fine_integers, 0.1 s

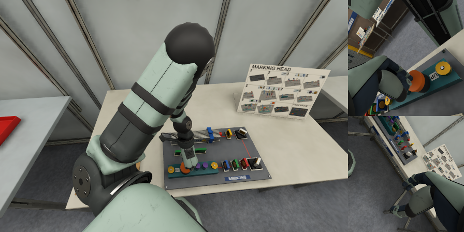R 323 -484 182, 0 0 -100, 57 82 0, 51, tips 12 8 104, 20 71 105, 5 71 105, -8 34 56. L 273 117 96, 0 0 -100, 50 86 0, 0, tips 18 -37 68, 14 -43 105, 5 -36 63, -9 -33 55. Base. Head 40 52. Camera 112 47 653, 47 40 -78, 64 -76 0
32300,-48420,18213,9466,29945,14,5064,1233,760,10438,2014,7076,10534,503,7092,10527,-818,3385,5563,27307,11690,9558,-8195,-30300,-8,0,1790,-3667,6752,1395,-4308,10542,542,-3649,6262,-858,-3335,5534,0,0,0,7003,9007

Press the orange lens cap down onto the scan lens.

32209,-48476,18239,9462,29920,18,5108,1237,681,10450,2018,7094,10534,501,7110,10530,-816,3385,5573,27166,11579,9844,-8201,-30315,7,0,1810,-3750,6822,1296,-4703,10638,529,-3614,6323,-856,-3336,5523,2,-16,-1,7000,9006
